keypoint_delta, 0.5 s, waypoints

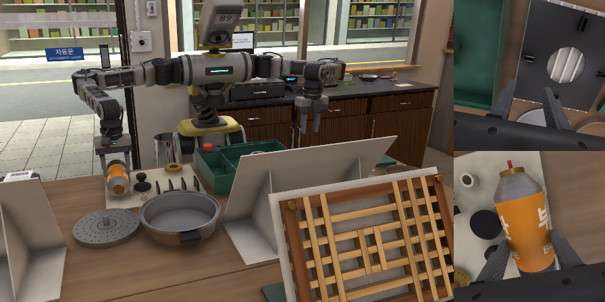R -366 500 1109, 0 100 0, -95 0 -30, 60. L 300 419 1295, 0 100 0, 95 0 30, 40. Base. Camera 564, 0 36 93, 100 1 0

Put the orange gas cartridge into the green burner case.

R512428502488501506514501494 L500500500 B500500500
